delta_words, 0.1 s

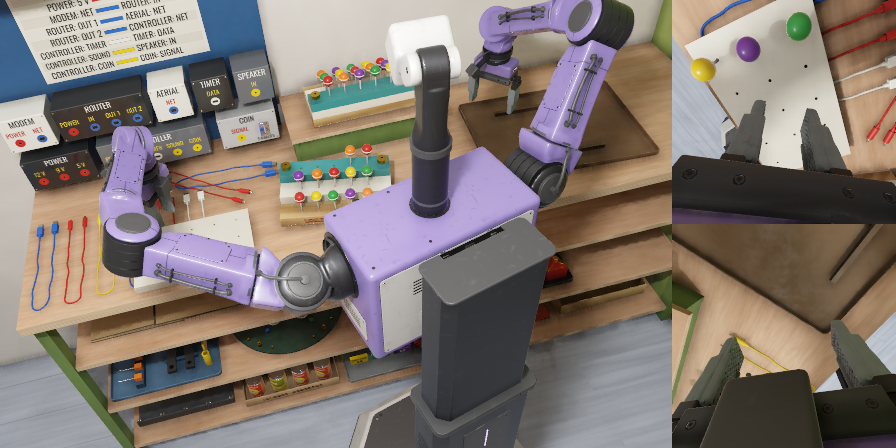R 298 988 1313, 0 100 0, 80 0 -60, 94. L -501 1027 1030, 1 100 0, 34 -1 94, 38. Base. Camera 1159, -7 73 68, 100 9 0

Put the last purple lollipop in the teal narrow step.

R right 0 tipaway 0 open 1 L left 55 down 18 near 25 tipaway 0 B500500500
